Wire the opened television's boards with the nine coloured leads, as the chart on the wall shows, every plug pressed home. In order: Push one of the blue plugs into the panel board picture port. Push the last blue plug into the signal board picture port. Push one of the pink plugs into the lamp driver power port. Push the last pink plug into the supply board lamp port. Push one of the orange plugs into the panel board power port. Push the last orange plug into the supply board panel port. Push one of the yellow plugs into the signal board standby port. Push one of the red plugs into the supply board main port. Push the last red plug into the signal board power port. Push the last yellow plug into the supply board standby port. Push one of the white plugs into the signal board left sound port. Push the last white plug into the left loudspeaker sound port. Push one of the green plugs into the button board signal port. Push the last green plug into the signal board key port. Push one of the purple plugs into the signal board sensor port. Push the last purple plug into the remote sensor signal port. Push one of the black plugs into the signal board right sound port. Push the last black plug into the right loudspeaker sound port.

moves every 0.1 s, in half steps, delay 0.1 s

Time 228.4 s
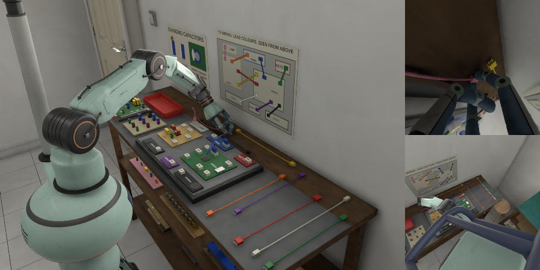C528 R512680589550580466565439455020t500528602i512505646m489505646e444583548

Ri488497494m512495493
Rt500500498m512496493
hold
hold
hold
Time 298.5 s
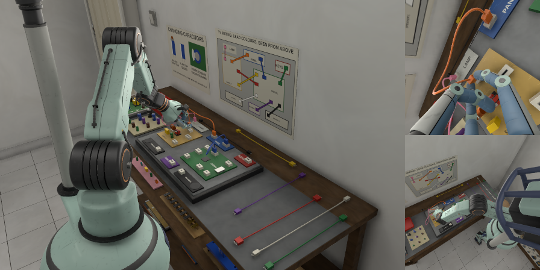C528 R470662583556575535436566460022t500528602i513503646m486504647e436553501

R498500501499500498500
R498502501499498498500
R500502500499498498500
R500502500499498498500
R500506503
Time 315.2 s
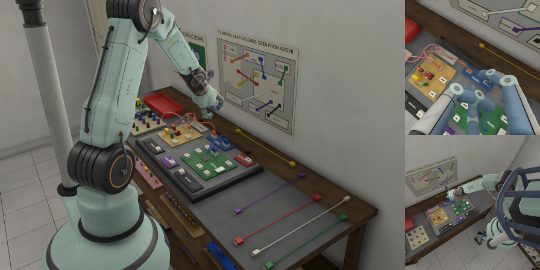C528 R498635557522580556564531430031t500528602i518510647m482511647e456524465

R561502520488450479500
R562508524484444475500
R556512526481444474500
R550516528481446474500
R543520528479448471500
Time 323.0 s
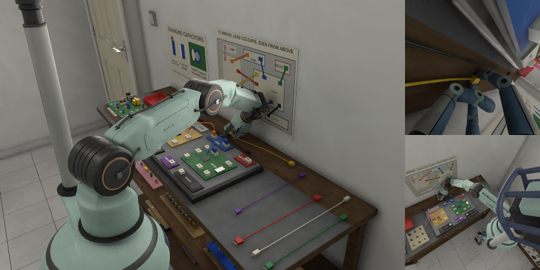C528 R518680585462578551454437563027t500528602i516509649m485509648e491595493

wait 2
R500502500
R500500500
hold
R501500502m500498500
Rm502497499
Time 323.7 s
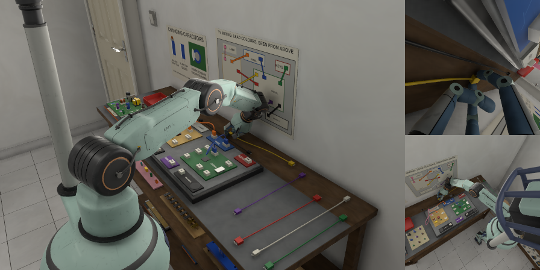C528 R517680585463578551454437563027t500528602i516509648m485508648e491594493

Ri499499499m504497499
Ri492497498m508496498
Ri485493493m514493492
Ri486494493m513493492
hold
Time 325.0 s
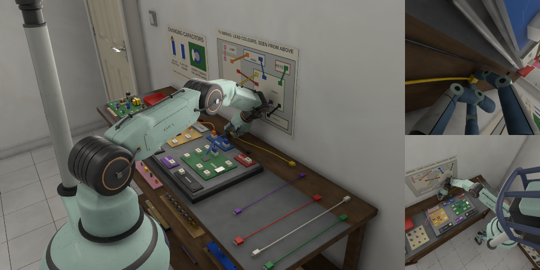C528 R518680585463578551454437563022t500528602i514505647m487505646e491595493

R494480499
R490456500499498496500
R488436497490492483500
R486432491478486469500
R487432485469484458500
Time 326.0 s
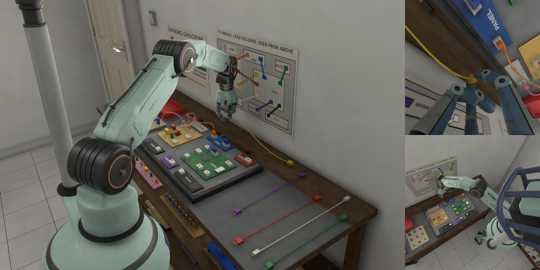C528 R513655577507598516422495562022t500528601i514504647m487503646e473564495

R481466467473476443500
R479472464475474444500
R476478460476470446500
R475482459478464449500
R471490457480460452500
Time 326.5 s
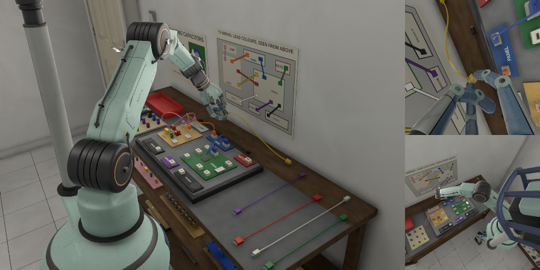C528 R509647567553585504420548536022t500528601i514504647m487503646e457549494

R469498453483456456500
R467506455483452463500
R466512453483448470500
R465522449485446476500
R468530449488448484500
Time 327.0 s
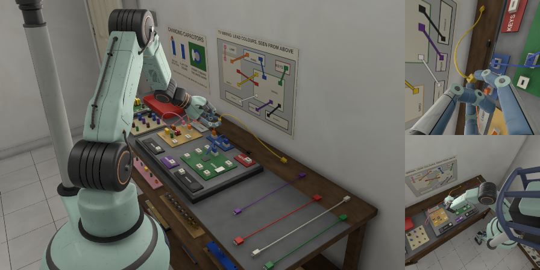C528 R501647555574563523436577493021t500528601i514504647m487503646e447539488

R473540456490454493500
R477550465489464498500
R484552477491478501500
R491544491492490503500
R498526497
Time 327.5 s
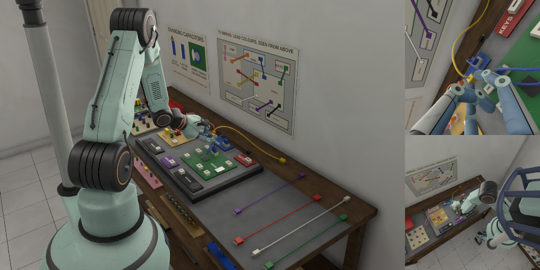C528 R494660545566563541447578466022t500528601i514504647m487503646e449539487

hold
hold
hold
hold
R487502499498498497500
R476504498495496494500
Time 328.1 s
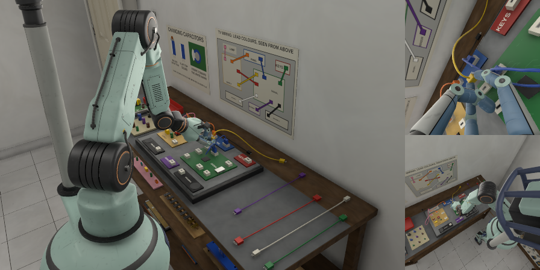C528 R494661545566564540447577465021t500528601i514504647m487503646e450540488

R472506496494496492500
R474506494494498492500
R483504497496498495500
hold
hold
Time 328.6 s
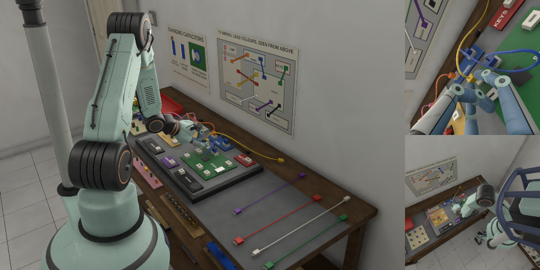C528 R488662544568562539453578460021t500528601i514504647m487503646e445542491

hold
hold
hold
R498502497503500500500
R496504495506498501500
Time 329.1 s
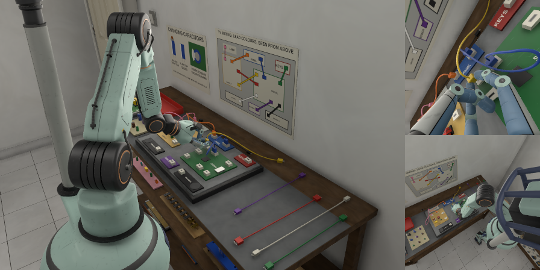C528 R488663544568562539453578460021t500528601i514504647m487503646e445542491

R499506498
R501508504
R502508506
R502506506
R501504504
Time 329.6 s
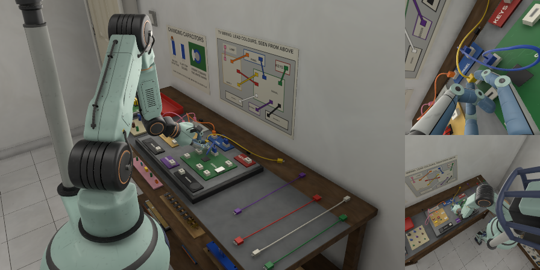C528 R488664544568561542453579461021t500528601i514504647m487503646e445543492

R501506504
R500508503
R500508500
R499508498
hold
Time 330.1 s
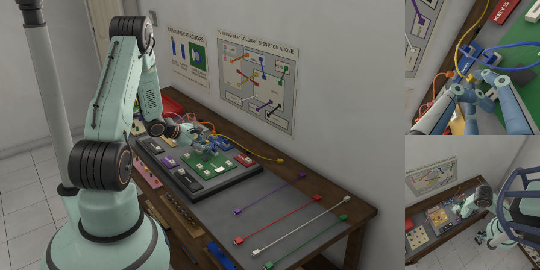C528 R488666545568561542453579461021t500528601i514503647m487502645e446545493

R500506500
hold
hold
hold
R502506503
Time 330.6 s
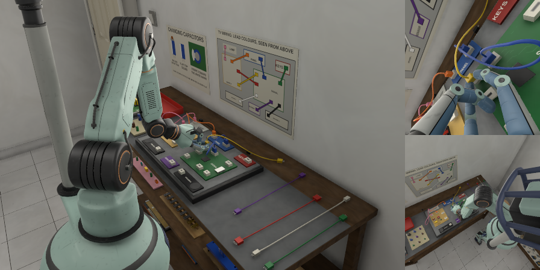C528 R488666545568561542453579461021t500528601i514502646m488500645e445545494

R504510502
R504512502
R505512504
hold
hold
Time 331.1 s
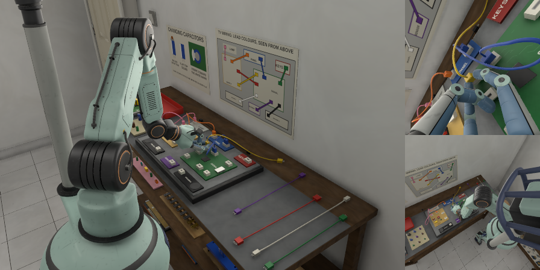C528 R488668545568561542453579461021t500528601i515501646m488498644e446546494

R501504502
hold
Rt500500498i497501498m502502499
Rt500500499i506504499m494504499
Ri506504499
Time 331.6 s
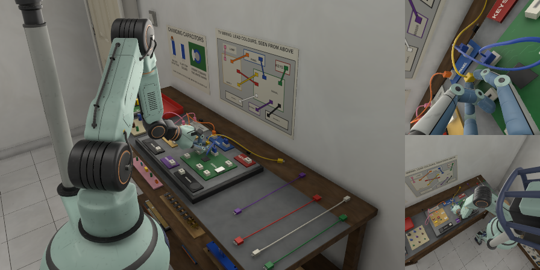C528 R488668545568561542453579461021t500528601i515502647m488499644e446547495

Rt500500501i506505499m494505499
Ri507507500m494504499
Rt500500502i502503501m494505501
Ri498502502m498505503
Ri496501501m501505503
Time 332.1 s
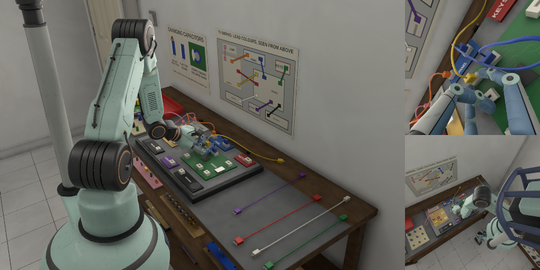C528 R488668545568561542453579461033t500528601i523508645m480504642e446547495

Rm502503503
Ri498501500m502502502
Ri496502500m501501501
Ri495502500
Ri494502499m502501499
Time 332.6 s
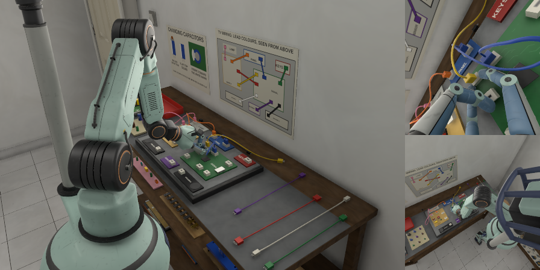C528 R488668545568561542453579461032t500528602i520510647m481510647e446547495

Ri493502499m503501500
R500492500i493501498m504501499
R500482500m505501499
R503474500501502504500i493499496m505499498
R506472501501506509500i496497497m505498498
R507474500501506512500i501496499m499498500
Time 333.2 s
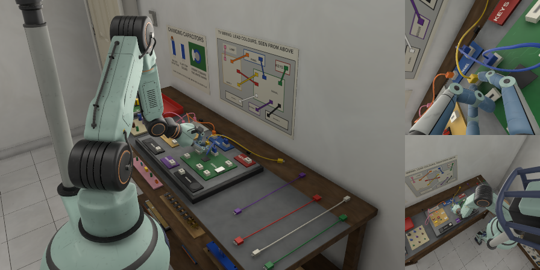C528 R489665545567562541451579462028t500528602i514512646m484511646e446544492

R507474500502506513500i507495501m497499501
R504480499503504510500i509497502m494499501
Ri505501502m497500501
R500500500498500501500i501503501
Ri498503500m501501500
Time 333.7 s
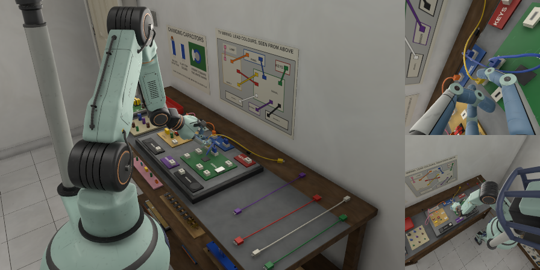C528 R490660545563567540443574465031t500528602i520507646m481509646e447538486

Ri498502500m501501500
Ri496499500m504499500
Ri494497500m506497500
Ri494497500m506497500
Ri493496499m507496499
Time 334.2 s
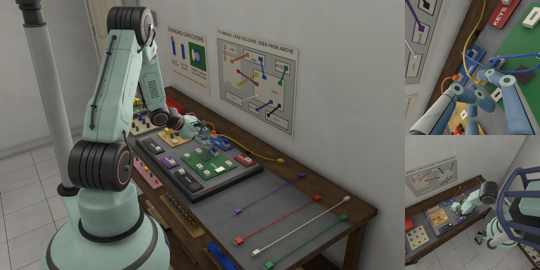C528 R490660545563567539443574465029t500528602i517510646m482510647e447538486

Ri492496498m508496498
Ri492496497m508496497
Ri492496497m508495497
hold
Rt500500499
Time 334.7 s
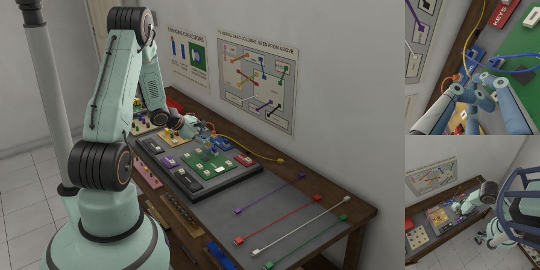C528 R490660545563567539443574465013t500528602i507504644m493504645e447538486

Rt500500498
hold
Rt500500499
Rt500500501
Rt500500501
R500506500t500499498
R501514502t500499498
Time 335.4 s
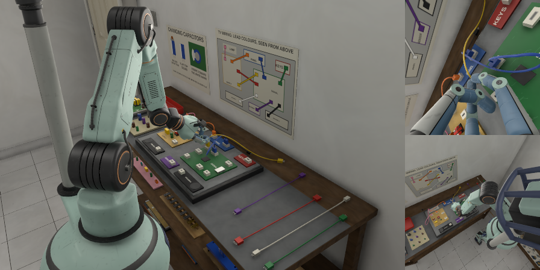C528 R490660545563567539443574465012t500528601i506502644m493502645e447538486

R500520503t500499498
R498522501i497500499
R497524500m503502499
R496526498i495503499
R497526500t500501501i493508500
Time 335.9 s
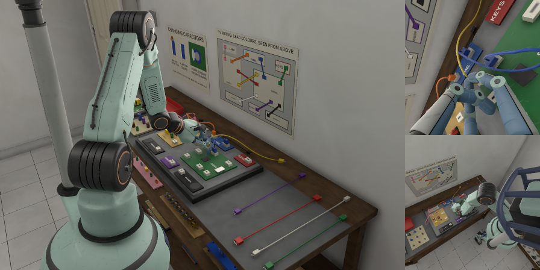C528 R490664545563567539443575465013t500527599i506495642m495493641e448541490

R497524500m502509503
R498522501t500501502i495510502m500511505
Rm498511505
R502500503t500499499m497512506
R505476504m496513506
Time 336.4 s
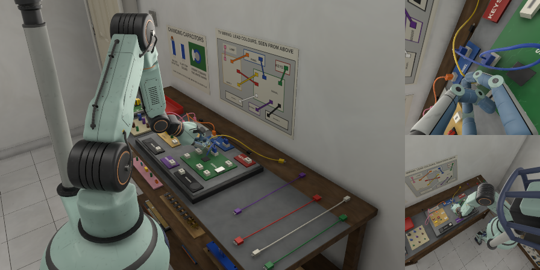C528 R489666545563566539443575465018t500528601i505491640m494490641e448543491

R505474504t500499498m501510503
R503486500i496503499m506506499
Rm507501497
hold
Rt500500501i502505502m498503501
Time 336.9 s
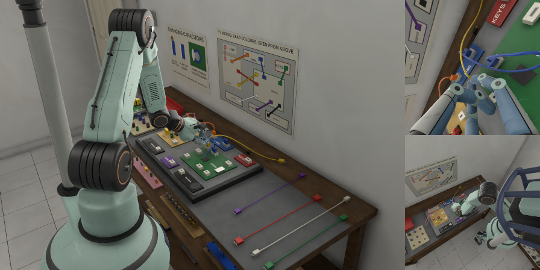C528 R490662545563567539443574464010t500527598i503503644m492502645e448539488

Rt500501502i505504500m496504500
Rt500501502i505503500m496504500
Ri506501500m495504500
Rt500499498i508502501m494504500
Ri508503502m493504501
R500500500i508504502m493504501
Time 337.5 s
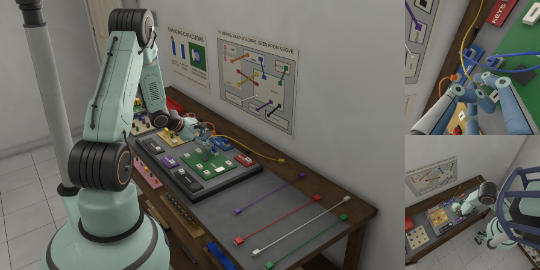C528 R490662545563567539443574465021t500528600i510506645m487507645e448539488

Ri507504502m492505502
Ri505503501m495503501
Rm499501500
Rt500501501
Rt500501502
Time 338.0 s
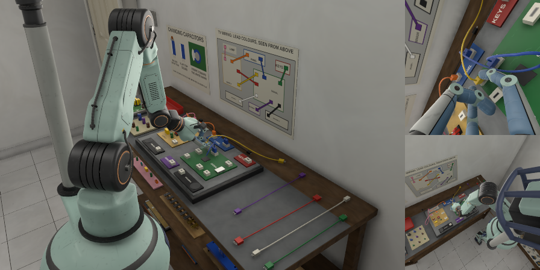C528 R490662545563567539443574465034t500528599i520511647m479512647e448539488

Rt500501502
Rt500501503
R492484496502498499500
R483462490504496499500
R478432484507496500500
R480408482510498497500
R490392480516504501500
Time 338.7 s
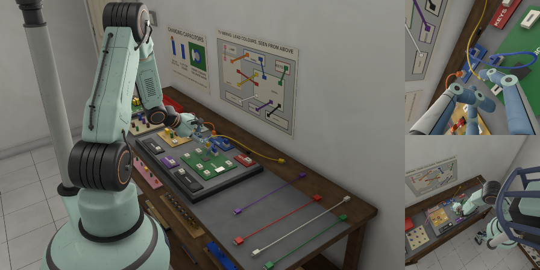C528 R487656544562566542444575465034t500529602i520511647m480512646e445533481

R504386478521514509500
R524400468524530520500
R546424457523544528500
R559452452522550534500
R562478450521552536500
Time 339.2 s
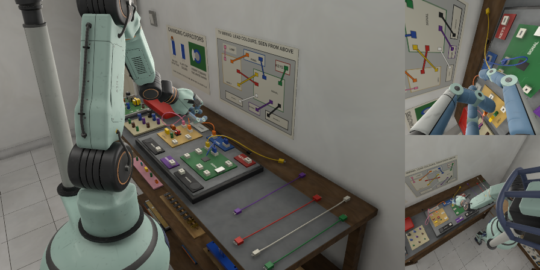C528 R490626535563565542431572494034t500529602i520511647m480512646e442517456

R564496451520554538500
R562506455520552538500
R558516458523550535500
R560520457525550534500
R560522457527550530500
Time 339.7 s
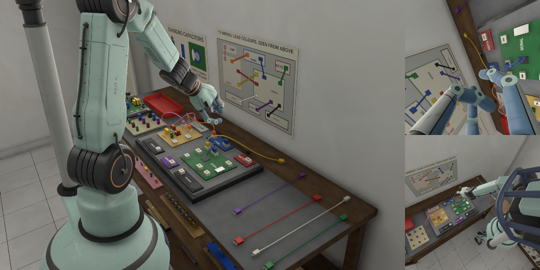C528 R507625522555579528420540544034t500529602i520511647m480512646e447515448

R562522455528552529500
R564526451532552527500
R564528449534552523500
R567532446534554523500
R570534447535552521500
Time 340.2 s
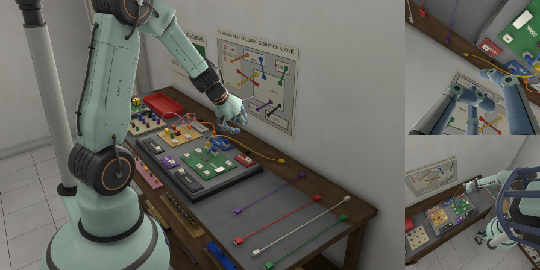C528 R524632509546584528446501584034t500529602i520511647m480512646e455516447

R573536444537552520500
R570534447536550519500
R571534444536550519500
R574536442537550520500
R574538442537550520500
